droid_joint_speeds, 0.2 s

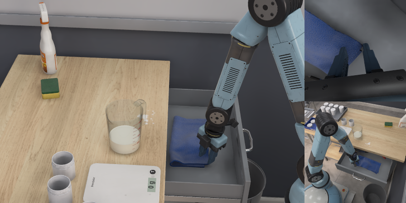R joints 39 25 1 144 -24 4 -59, 483 -253 788, 10 -10 -99, -70 70 -14, 34. Camera 635 1134 1990, 3 -82 -57, -100 -5 2

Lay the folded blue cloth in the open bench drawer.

[-0.20, 0.18, -0.21, 0.01, -0.02, -0.22, 0.05, 0.64]
